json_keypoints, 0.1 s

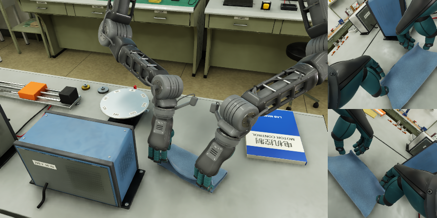R 453 -24 40, -22 0 -98, 98 -2 -22, 29, tips 15 25 124, 21 69 125, 4 69 125, -12 69 121. L 505 125 47, -18 11 -98, -83 52 21, 30, tips 15 -24 124, 21 -69 125, 4 -69 125, -13 -70 122. Base. Camera 1004 160 680, -74 -25 -62, -31 95 -2
{"right": {"points": [479.1, -24.8, 157.1, 429.1, -23.9, 45.3, 477.3, -25.0, 34.6], "thumb": [14.8, 24.6, 124.3], "index": [21.3, 69.0, 125.5], "middle": [4.2, 69.0, 125.1], "ring": [-12.5, 69.4, 121.5]}, "left": {"points": [525.7, 112.0, 164.0, 484.0, 137.8, 51.7, 525.0, 111.8, 41.4], "thumb": [15.0, -24.4, 124.2], "index": [20.6, -69.2, 125.1], "middle": [4.2, -68.9, 125.3], "ring": [-12.8, -69.7, 121.9]}, "base": [0.0, 0.0, 0.000]}

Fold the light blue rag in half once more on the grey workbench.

{"right": {"points": [478.6, -23.9, 181.4, 429.9, -23.4, 69.0, 478.3, -24.2, 58.9], "thumb": [14.7, 24.7, 124.3], "index": [21.4, 68.9, 125.5], "middle": [4.3, 68.5, 125.0], "ring": [-12.1, 69.3, 121.1]}, "left": {"points": [526.5, 115.7, 188.4, 488.7, 142.4, 75.0, 526.9, 112.5, 66.0], "thumb": [15.0, -24.1, 124.3], "index": [20.5, -69.0, 125.0], "middle": [4.2, -69.5, 125.4], "ring": [-12.8, -69.8, 121.8]}, "base": [0.0, -0.1, 0.000]}
